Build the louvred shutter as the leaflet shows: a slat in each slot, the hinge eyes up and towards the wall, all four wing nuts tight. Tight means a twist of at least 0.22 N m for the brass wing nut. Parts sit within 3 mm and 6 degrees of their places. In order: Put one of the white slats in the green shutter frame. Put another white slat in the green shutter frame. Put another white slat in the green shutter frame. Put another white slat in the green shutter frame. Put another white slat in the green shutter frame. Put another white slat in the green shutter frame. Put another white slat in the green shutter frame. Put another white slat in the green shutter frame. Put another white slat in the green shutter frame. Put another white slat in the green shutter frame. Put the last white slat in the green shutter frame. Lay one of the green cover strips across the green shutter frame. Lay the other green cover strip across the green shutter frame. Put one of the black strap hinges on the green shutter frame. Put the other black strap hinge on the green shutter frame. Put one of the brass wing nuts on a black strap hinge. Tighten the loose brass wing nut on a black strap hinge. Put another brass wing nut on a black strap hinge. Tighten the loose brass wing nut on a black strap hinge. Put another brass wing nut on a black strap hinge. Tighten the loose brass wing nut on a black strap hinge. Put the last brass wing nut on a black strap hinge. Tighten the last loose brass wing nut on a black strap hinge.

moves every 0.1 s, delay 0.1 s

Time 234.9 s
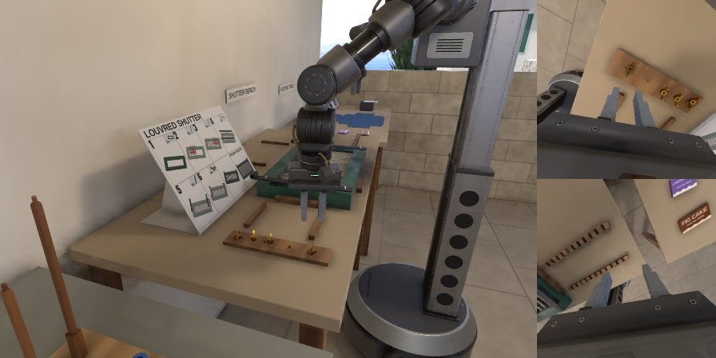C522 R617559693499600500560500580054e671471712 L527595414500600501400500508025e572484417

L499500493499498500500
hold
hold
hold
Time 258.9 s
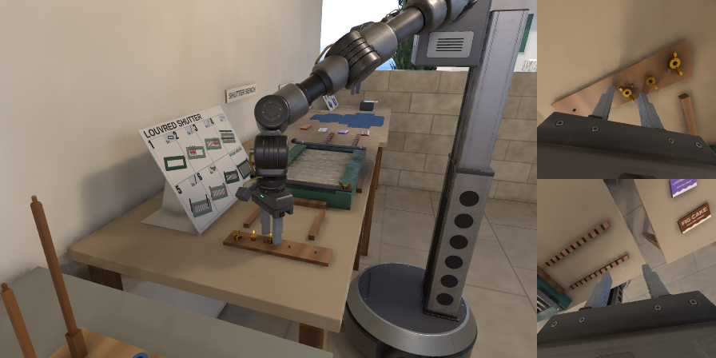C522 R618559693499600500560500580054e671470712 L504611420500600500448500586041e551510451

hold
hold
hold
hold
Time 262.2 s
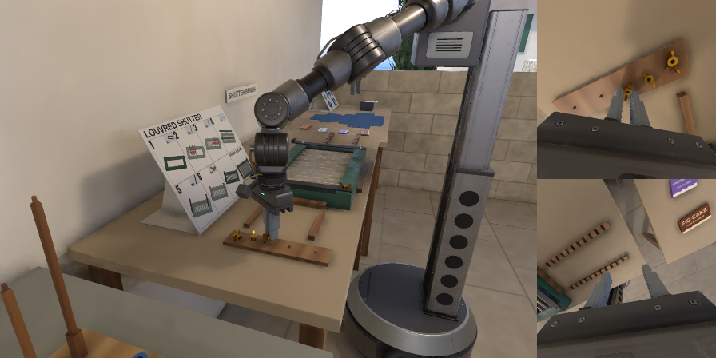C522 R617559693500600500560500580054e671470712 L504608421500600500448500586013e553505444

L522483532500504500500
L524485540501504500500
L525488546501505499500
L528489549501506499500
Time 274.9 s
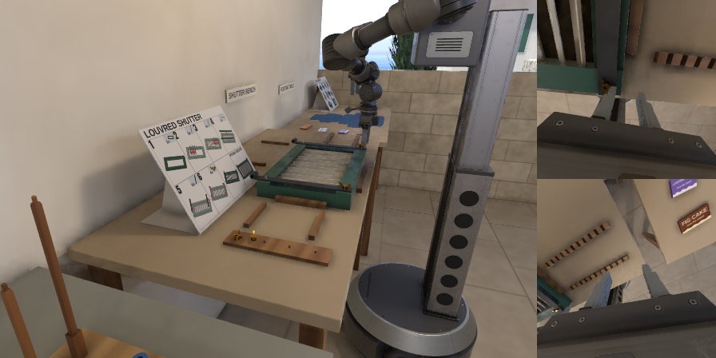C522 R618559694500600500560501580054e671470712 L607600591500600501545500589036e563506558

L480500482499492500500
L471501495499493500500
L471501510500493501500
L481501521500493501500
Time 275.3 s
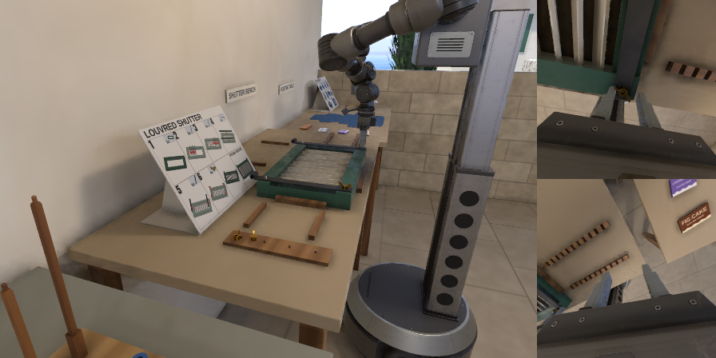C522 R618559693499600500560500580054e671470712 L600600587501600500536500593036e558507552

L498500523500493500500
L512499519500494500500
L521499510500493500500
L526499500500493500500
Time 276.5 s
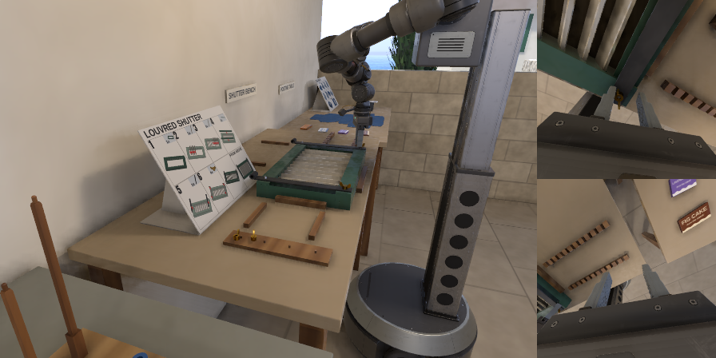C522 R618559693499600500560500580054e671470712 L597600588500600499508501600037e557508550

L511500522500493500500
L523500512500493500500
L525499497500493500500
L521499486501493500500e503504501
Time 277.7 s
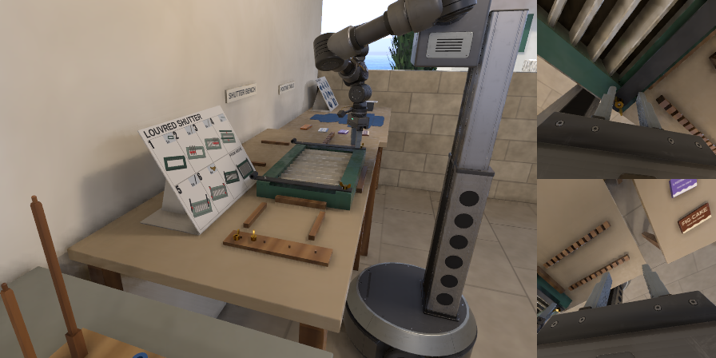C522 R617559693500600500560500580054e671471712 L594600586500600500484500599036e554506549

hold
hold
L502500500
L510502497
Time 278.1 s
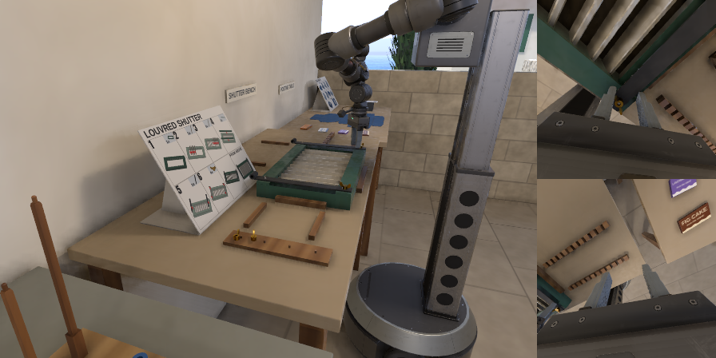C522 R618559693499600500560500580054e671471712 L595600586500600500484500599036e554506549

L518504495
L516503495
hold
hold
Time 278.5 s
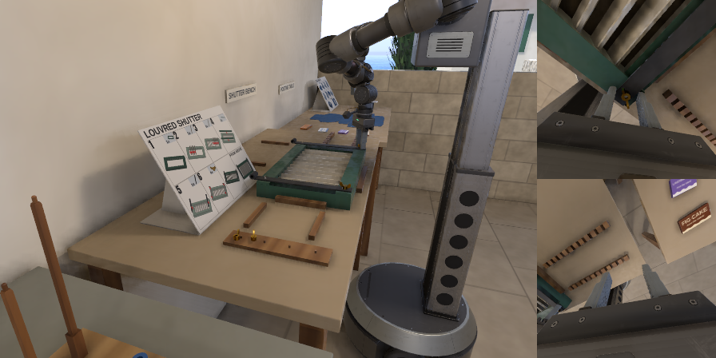C522 R618559693499600500560500580054e671471712 L600601585500600500484500599036e557508550

L499500500500500500463
hold
hold
hold
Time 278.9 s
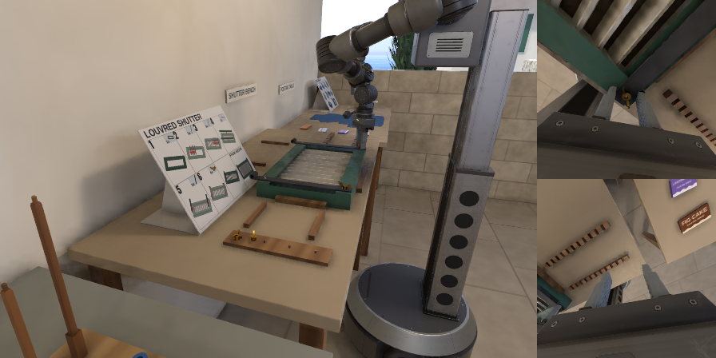C522 R617559693500600500560500580054e671471712 L600601585500600500484500599028e557508550

hold
hold
L501500500500503500500
L501500500500519500500
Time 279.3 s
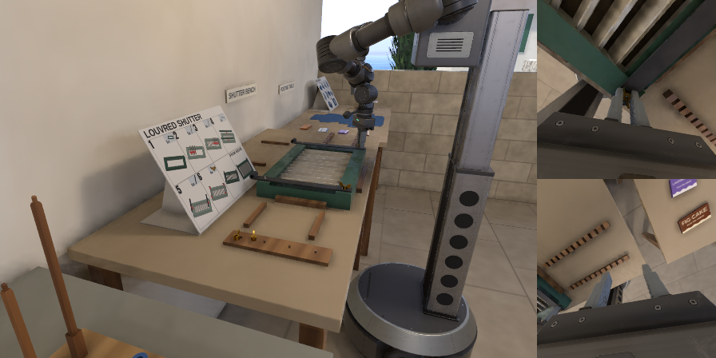C522 R618559693499600500560500580054e671471712 L600601585500600500484500599013e557508550

L501500500500537499500
L501500500500547499500
L501500499500550500500e500492505
L501500499500550500500e501496503
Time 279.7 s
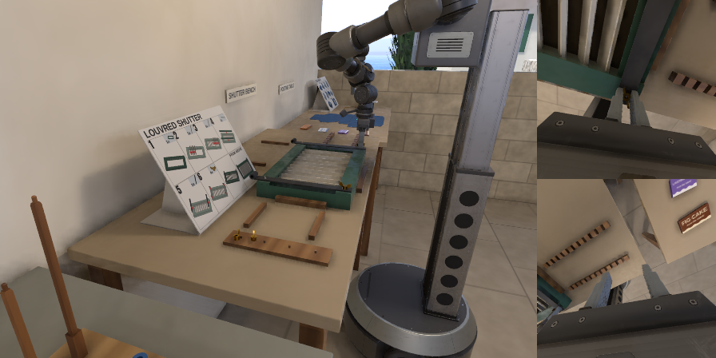C522 R618559693499600500560500580054e671471712 L600601585500600500534500594013e557506552

L501499499500550500500e501497502
L501499499500550500500e501502500
L501499499500547500500
L501499499500531500500
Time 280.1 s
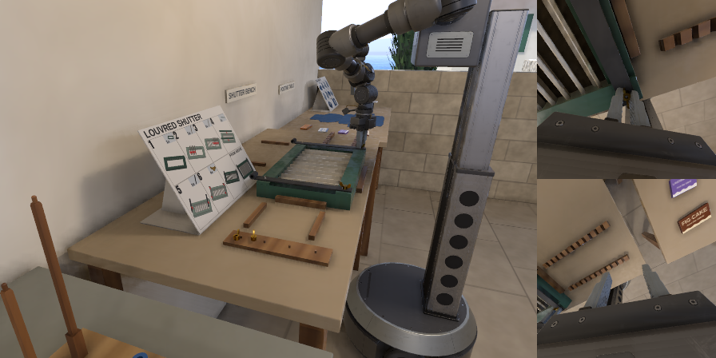C522 R617559693500600500560500580054e671470712 L600601585500600500586500551013e557504553

L501499499500514500500
hold
hold
hold
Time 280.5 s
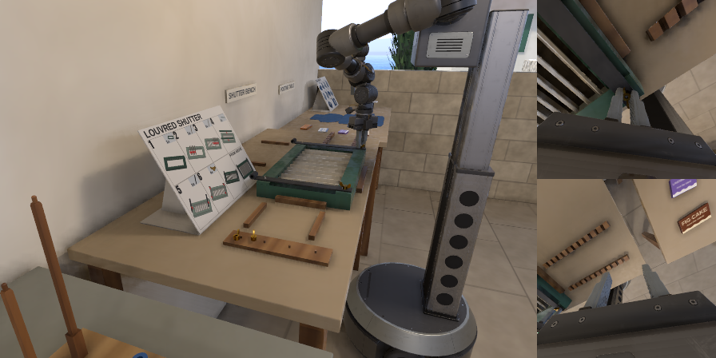C522 R617559693499600500560500580054e671471712 L600601585500600500595500532013e557504553

L502499499500516500500e501506497
L502499499500534500500
L502499499500543500500e501498502
L501499499500541500500e501503499
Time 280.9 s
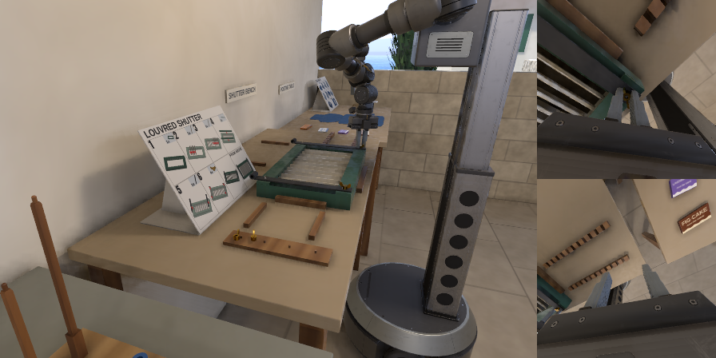C522 R617559693500600500560500580054e671470712 L600601585500600500600500503013e557504553

L501499499500527500500
hold
hold
hold
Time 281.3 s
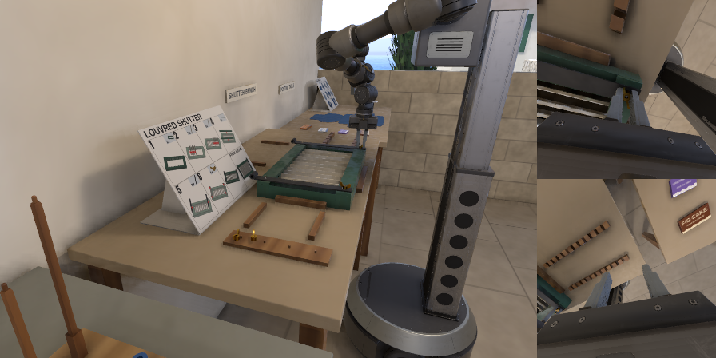C522 R617559693500600500560500580054e671470712 L600601585500600500596500472013e557505552

L502499499500517500500
L502499498500535500500e501496504
L502499498500543500500e501502500
L502499498500542500500
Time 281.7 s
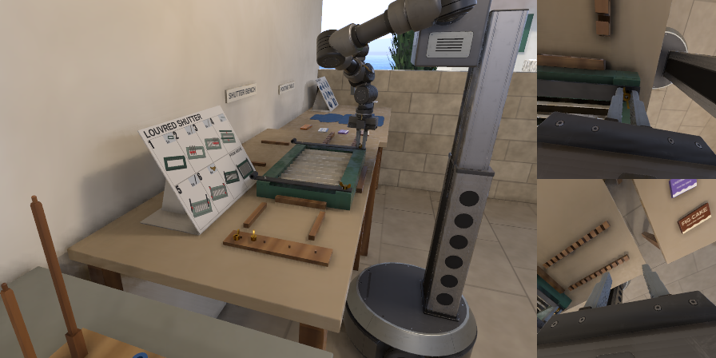C522 R617559693500600500560500580054e671470712 L600601585500600500583500445013e557504553

L501499498500528500500
hold
hold
hold
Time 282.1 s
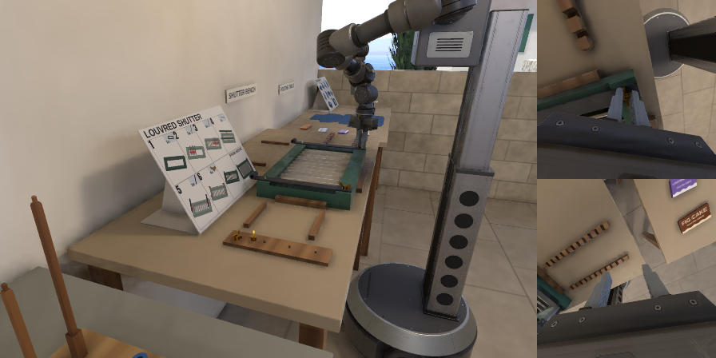C522 R617559693500600500560500580054e671470712 L600601585500600500563500422013e557504553

hold
L502499498499518500500e501502500
L502499498499532500500e500506497
L502499498500526500500
L502499498500512500500
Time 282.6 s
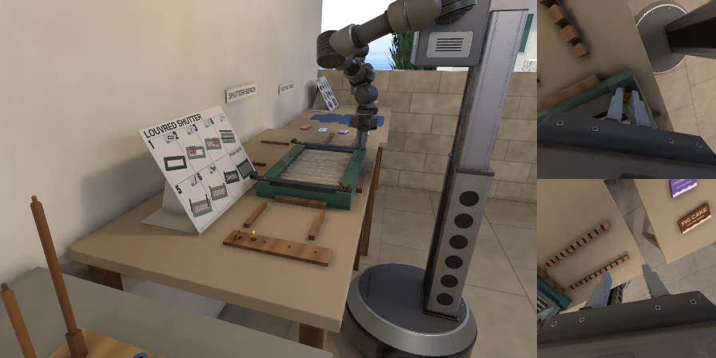C522 R617559693500600500560500580054e671471712 L601601585500600500545500411013e557505553

hold
hold
L500500499500500500500
hold
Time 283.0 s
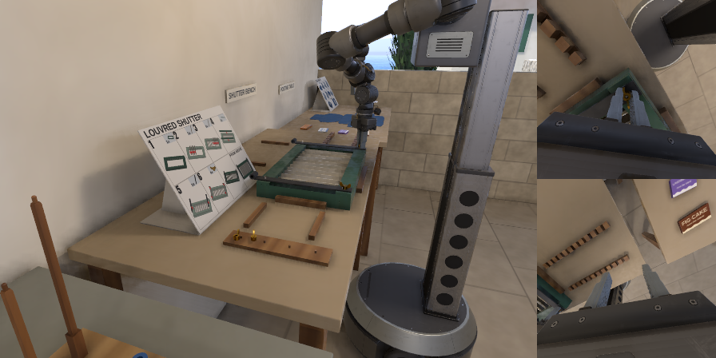C522 R617559694500600500560500580054e671471712 L601601585500600500537500407013e557505552

hold
hold
L500500500
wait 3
L500500500500500500514
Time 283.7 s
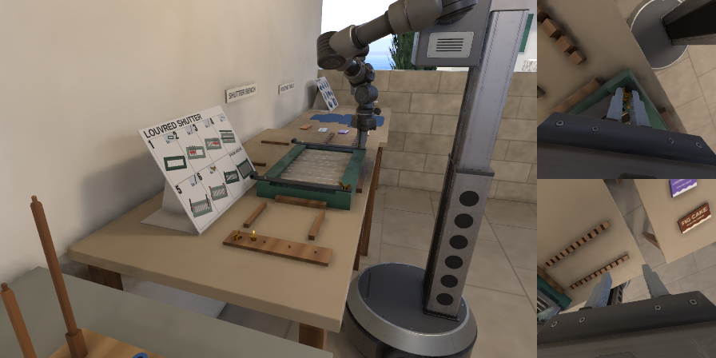C522 R618559693499600500560500580054e671471712 L601601585500600500538500407013e557505552

L500500500500500500512
hold
hold
hold
L500491499500502500500
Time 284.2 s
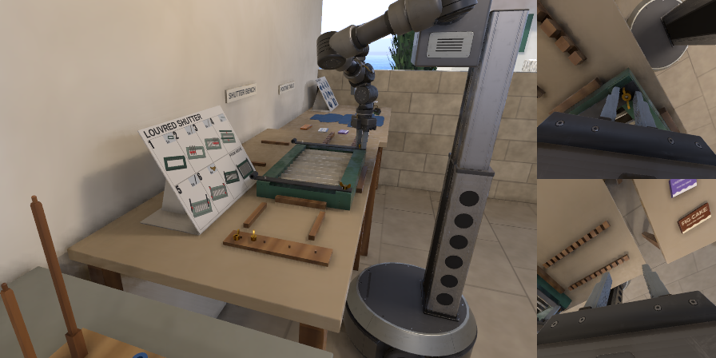C522 R618559693499600500560500580054e671471712 L601601585500600500538500407025e557505552

L501478498
L497473490500496500500
L489477478500488500500
L483485468500483500500e478486478
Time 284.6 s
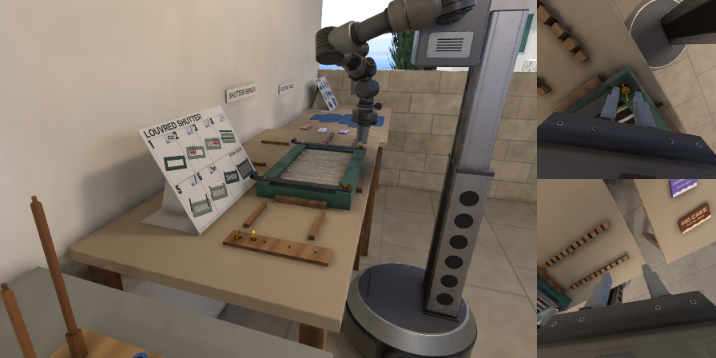C522 R618559693499600500560500580054e671471712 L600594584500600500538500408025e555501552

L481491462500480500500e477483476
L481495461499479500500e479487474
L482495463499480500500e479493469
L483495463500480500500e480496465
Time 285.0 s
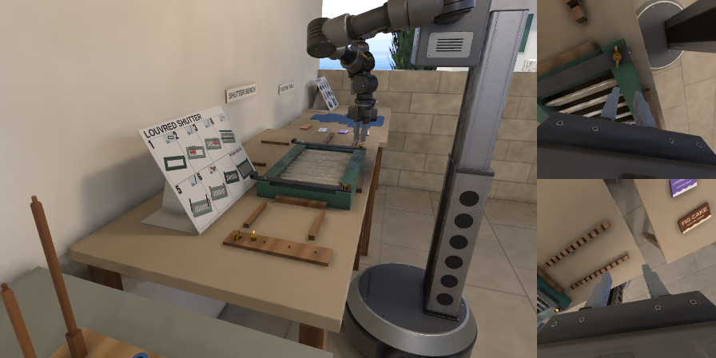C522 R617559693499600500560500580054e671471712 L593590570500600500561500421025e546495543

L483496463500480500500
L483496463500480500500
L484497464500480500500
L485497465499479500500
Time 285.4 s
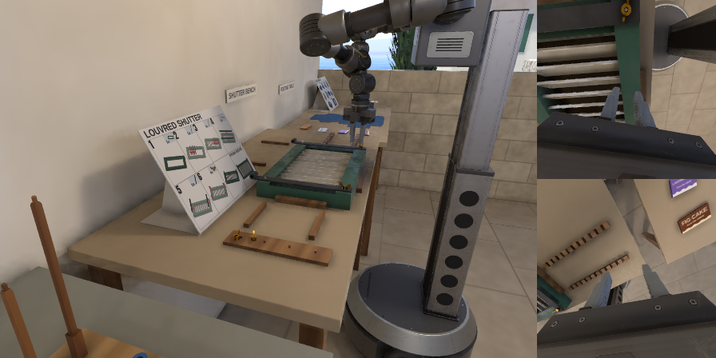C522 R618559693499600500560501580054e671470712 L587588555500600500581500441025e538494528

L485498466499480500500
L485499465500480500500
L485500463500480500510
L483501461500480500500e494501443
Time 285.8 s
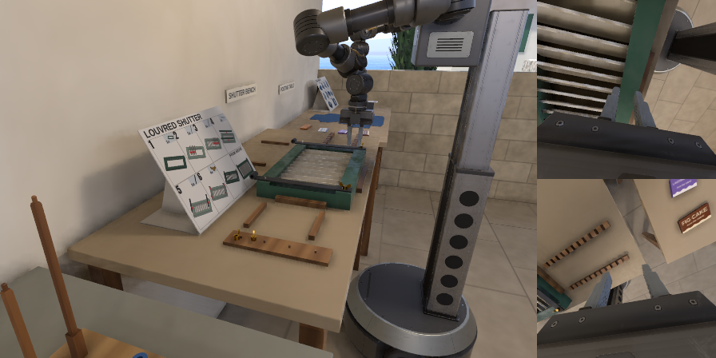C522 R618559693499600500560501580054e671470712 L580587541500600500594500466025e534493511

L481501462500480500500
L480500462500480500500
L481498462500480500500
L481498462500480500500
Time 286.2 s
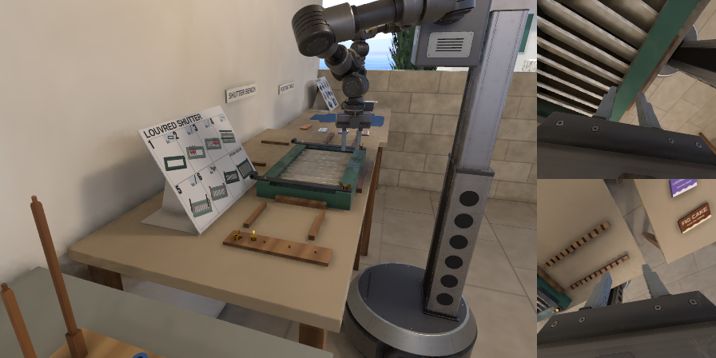C522 R617559693499600500560500580054e671470712 L573587525500600500600500494035e532492488

L481499463500479500500
L482500463500479500500
L483500463500480500500
L487499471500485500500
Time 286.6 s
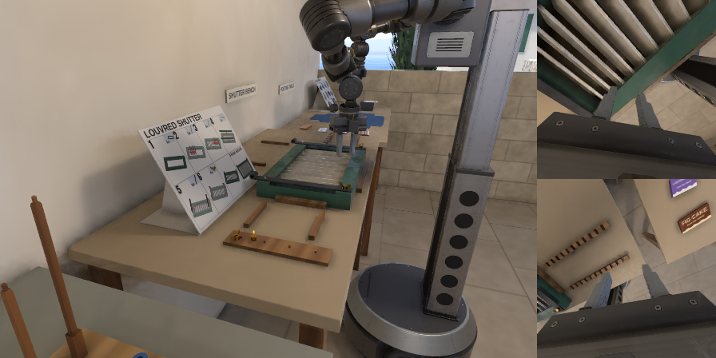C522 R618559693499600500560501580054e671470712 L566587510500600500597500523035e537489464

L493499485
hold
hold
hold
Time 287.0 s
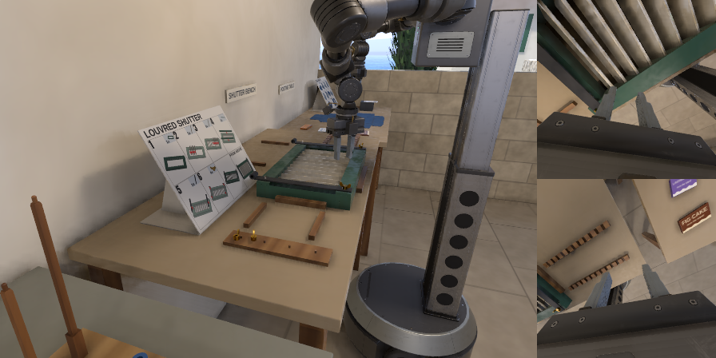C522 R618559693499600500561500580054e671470712 L563587502500600500593500535035e541487453

hold
L499501497500498500500
L493502485500492500500e507494485
L486502472500485500500
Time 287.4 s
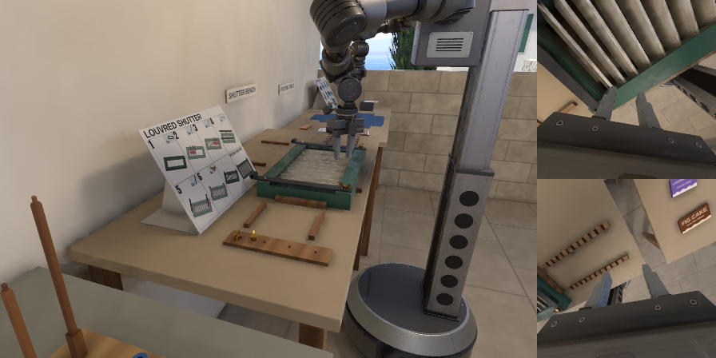C522 R618559693499600500560500580054e671470712 L562587503500600500593500536035e541487453

L483501464500480500500
L484501462500479500500
L483501462500480500500
L482501464500480500500
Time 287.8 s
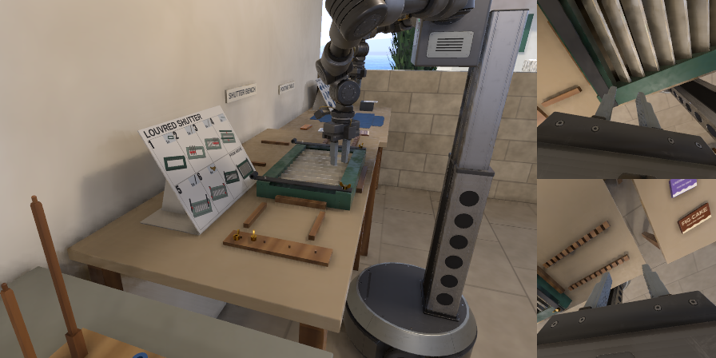C522 R617559693499600500560500580054e671470712 L556587490500600500582500558035e550484439

L482502465500480501500
L483502465500480501500
L482503463500479500500
L482503463500480500500
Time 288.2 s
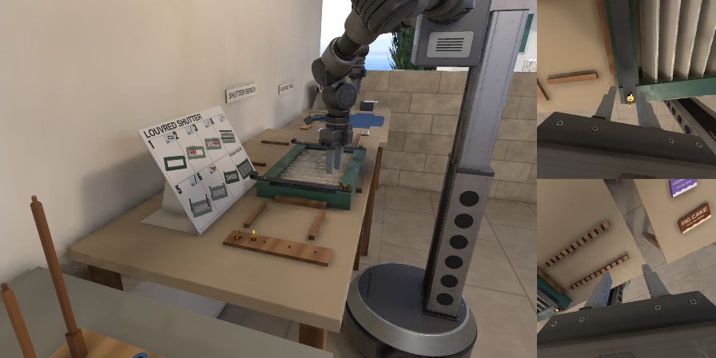C522 R618559693499600500560500580054e671470712 L549588475500600500562500578035e560481427

L482503462499480500500
L482502463499480500500
L481503463500479500500
L482504465500480501500
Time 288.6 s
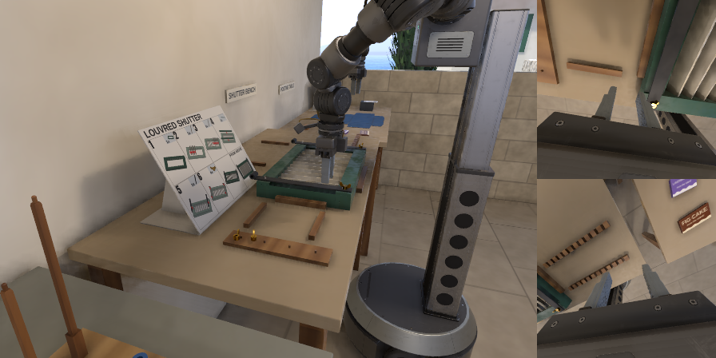C522 R618559693499600500560500580054e671470712 L542589460501600500537500593035e567480421

L484504465500480501500
L484503466500480500500e505497496
L484503464500480500500e502497498
L483503463499480500500
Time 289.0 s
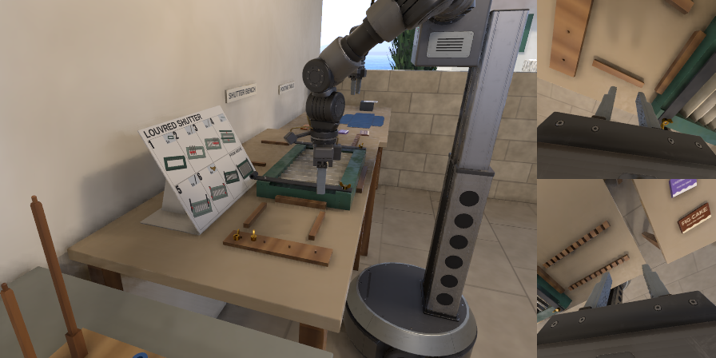C522 R618559693499600500560500580054e671470712 L536591446500600500510500600035e571479418

L483504463499480500500
L483505464500480500500
L482506464500480501500
L482506464499480501500
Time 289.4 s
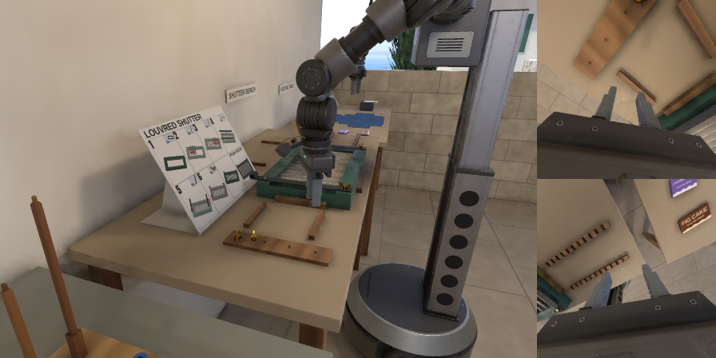C522 R618559693499600500560500580054e671470712 L529593431501600500482500598035e571480418

L482505464499479500500
L483505465500480500500
L486503472500484500500
L491501480500489501500
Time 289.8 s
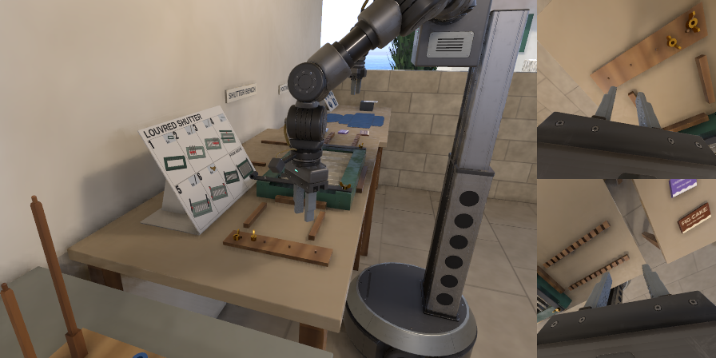C522 R618559693499600500560500580054e671470712 L522595416501600500454500589035e567483421

L496500489499494501500
L499500495
hold
hold
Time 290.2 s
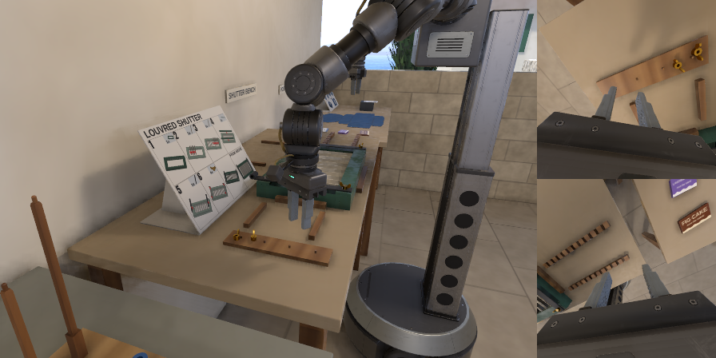C522 R618559693499600500560500580054e671470712 L519595411500600500445500584035e566484422

hold
B504500500
B515500500
B529500500
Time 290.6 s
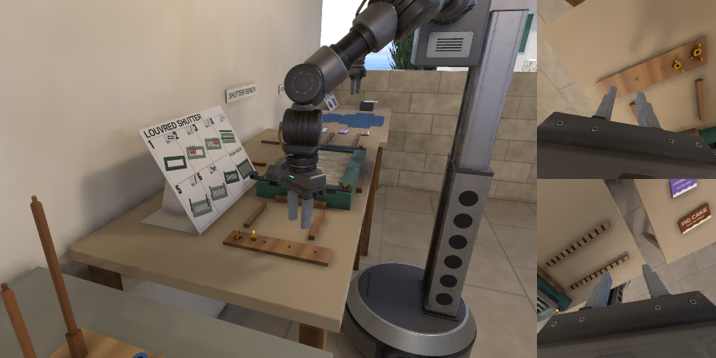C522 R617559693499600500560500580054e670470713 L519595411499600500445500584035e565485422

L496501502500500499500 B542500499
B552500499
B556500499
B552500499
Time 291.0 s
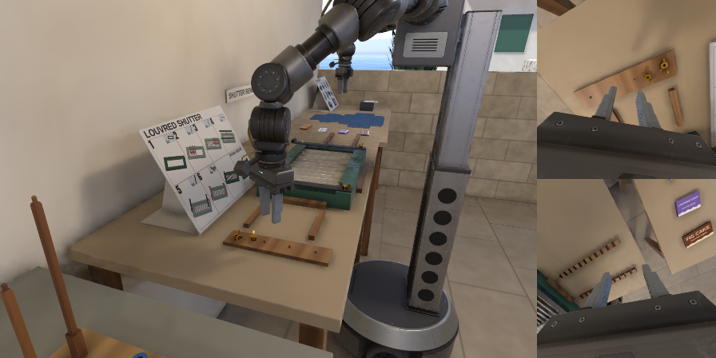C522 R598559700499600500560500580054e655470718 L500595418500600500445500584035e549484428

B545500499
B534500500
B519500500
hold
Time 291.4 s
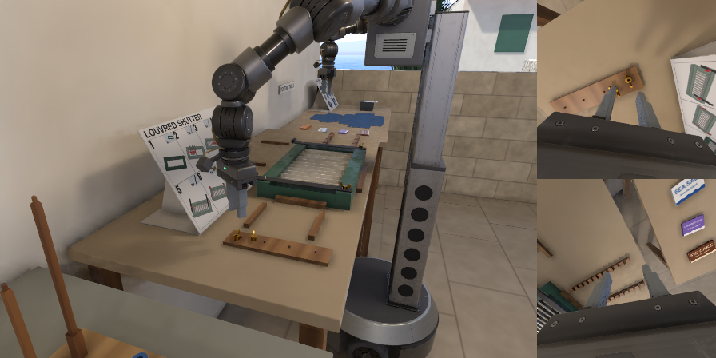C522 R581559707500600500561500580054e636470725 L482595424501600500445501584035e530485435

hold
hold
hold
hold
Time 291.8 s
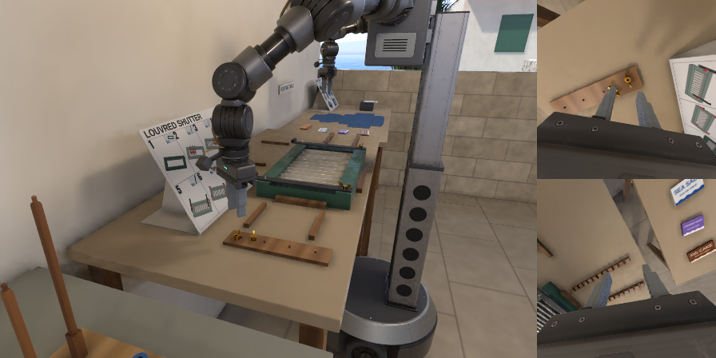C522 R582559707499600500561500579054e635470726 L483595424500600500445500584035e529484436

hold
hold
hold
hold
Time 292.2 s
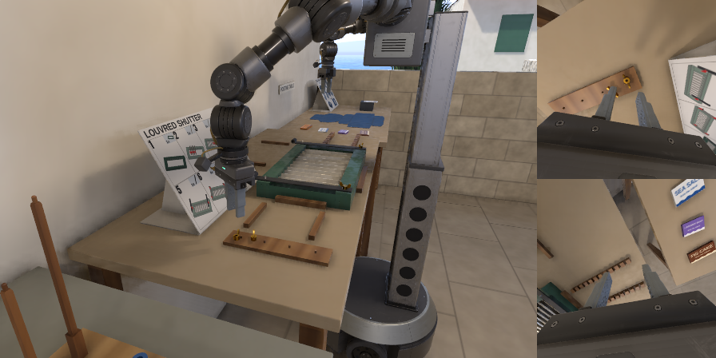C522 R581559707500600500561500580054e635470726 L482595424500600500445500584035e529485436

hold
hold
L498513500500501500500
L497526499500503500500
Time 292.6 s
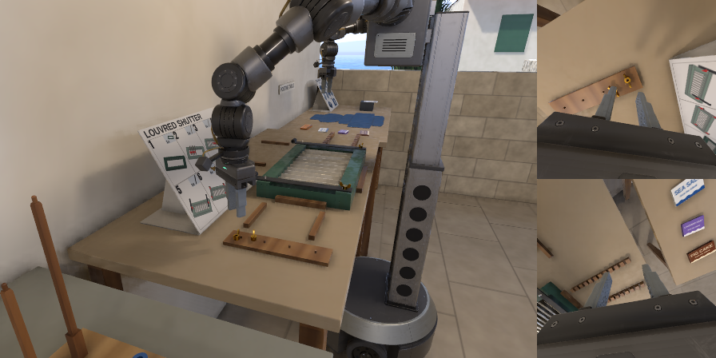C522 R581559707499600500561500580054e635470726 L483595424500600500445500584035e529484436

L498536499500503500500
L498536499500502500500
L499529499
L500519500
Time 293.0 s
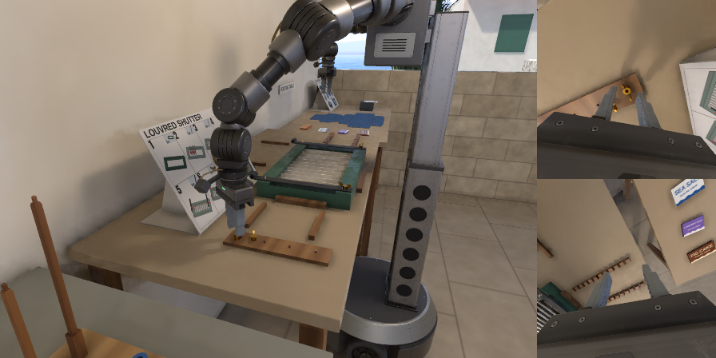C522 R581559707499600500561500580054e635470726 L482609424501600500448500586035e525494442

L501509500
hold
hold
hold
